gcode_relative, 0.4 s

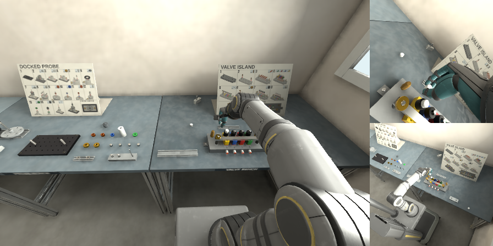R 458 -26 120, 1 0 -100, 100 -1 1, 9, tips 13 28 104, 18 48 106, 3 50 105. Base. Camera 21 156 550, 72 -2 -69, -3 -100 0

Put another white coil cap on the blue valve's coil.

G91 G1 X-11.6 Y-38.3 Z-3.1 A0.2 B-0.1 C0.0 S0.0
